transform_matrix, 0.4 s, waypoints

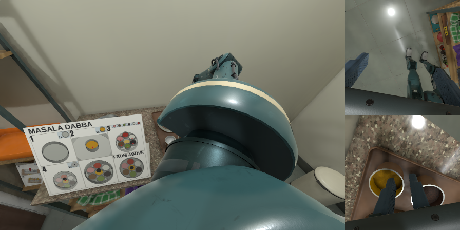R 190 -761 893, 0 -1 -100, -98 21 -1, 24. L 439 330 1263, 0 0 -100, 0 -100 0, 110. Base. Head -66 43. Camera 63 -76 1440, 30 -67 -68, -91 -41 0
right matrix: -0.207 -0.978 0.004 0.190 -0.978 0.207 -0.012 -0.761 0.011 -0.006 -1.000 0.893; gripper: 0.024
left matrix: 1.000 0.001 0.001 0.439 0.001 -1.000 0.000 0.330 0.001 0.000 -1.000 1.263; gripper: 0.110
base: 0.000 0.000 0.000
head: -1.152 0.750

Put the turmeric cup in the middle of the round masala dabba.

right matrix: -0.206 -0.978 0.010 0.190 -0.978 0.206 -0.009 -0.761 0.006 -0.012 -1.000 0.885
left matrix: 1.000 0.002 0.001 0.439 0.002 -1.000 0.000 0.330 0.001 0.000 -1.000 1.264
head: -1.149 0.750
